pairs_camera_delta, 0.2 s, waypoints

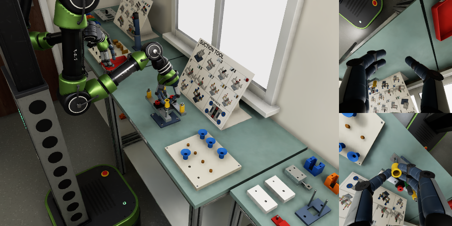R -8 -55 1314, -3 77 64, -96 -20 20, 10, tips 0 -15 145, 12 13 146, -12 12 146. L -297 -268 1571, 25 69 68, 16 -73 67, 42, tips 0 30 145, 12 -29 146, -12 -29 146. Base. Camera 970, -1 -78 -63

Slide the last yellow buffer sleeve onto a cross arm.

R: position x=-6 y=+6 z=+5 rotation rx=+0.0 ry=-0.3 rz=+0.3 grip=-10 thumb thumb_x=+0 thumb_y=+6 thumb_z=-2 index index_x=+0 index_y=-8 index_z=-3 middle middle_x=+0 middle_y=-5 middle_z=-2 | L: position x=+1 y=+0 z=+0 grip=+1 thumb thumb_x=+0 thumb_y=+0 thumb_z=+0 index index_x=+0 index_y=+1 index_z=+0 middle middle_x=+0 middle_y=+1 middle_z=+0 | base forward=+0 left=+0 turn_left=+0.0
